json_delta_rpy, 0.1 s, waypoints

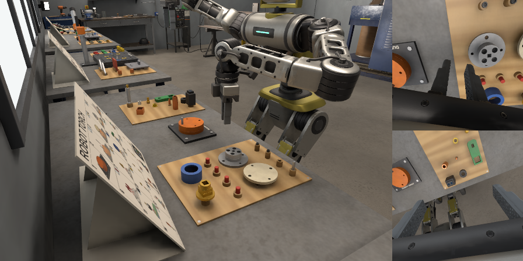R 368 -292 1141, 0 0 -100, -17 -99 0, 110. L 384 181 897, 0 0 -100, 34 94 0, 24. Base. Camera 814 836 1236, -40 -81 -44, -89 45 -2

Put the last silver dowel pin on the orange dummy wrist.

{"right": {"position": {"x": 0.2, "y": -0.1, "z": 0.5}, "rotation": {"roll": -0.1, "pitch": 0.0, "yaw": 0.0}}, "left": {"position": {"x": -32.1, "y": 83.8, "z": -7.5}, "rotation": {"roll": -0.1, "pitch": 0.0, "yaw": 0.4}}, "base": {"forward": -0.1, "left": 0.0, "turn_left": 0.0}}
